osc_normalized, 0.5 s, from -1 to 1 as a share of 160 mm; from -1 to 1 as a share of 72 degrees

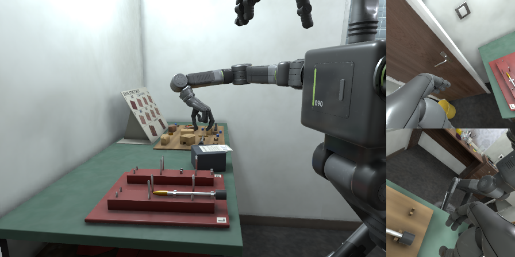R 344 -463 118, 1 3 -100, -91 41 0, 38, tips 15 21 124, 24 73 125, 7 73 125, -10 40 66, -21 39 60. L 357 223 444, 0 0 -100, -100 -10 0, 96, tips 15 12 123, 21 -106 124, 4 -106 125, -13 -107 122, -28 -104 102. Base. Camera 553 631 361, -15 -96 -22, -99 15 0

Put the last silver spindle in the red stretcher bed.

[-0.031, -0.316, -0.280, -0.009, 0.002, 0.104, 0.22, 0.000, 0.000, 0.000, 0.000, 0.000, 0.000, 0.000, 0.000, 0.000, 0.000, 0.000, 0.000, 0.000, 0.000, 0.000, -0.001, -0.003, 0.001, 0.000, 0.000, 0.000, -1.00, 0.000, 0.000, 0.000, 0.000, 0.000, 0.000, 0.000, 0.000, 0.000, 0.000, 0.000, 0.000, 0.000, 0.000, 0.000, 0.000, 0.000, 0.000]
